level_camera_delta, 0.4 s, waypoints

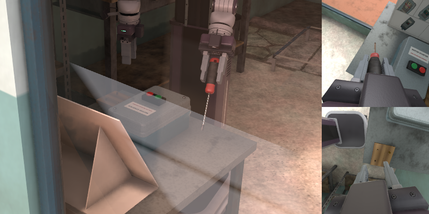R -88 667 1622, 0 100 1, -28 1 -96, 41. L 157 623 1375, -18 76 -62, -94 6 34, 35. Base. Camera 827, 1 46 89, 100 -2 0

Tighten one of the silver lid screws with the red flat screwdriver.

R500500500500500500500 L445417506537534474465 B500500500
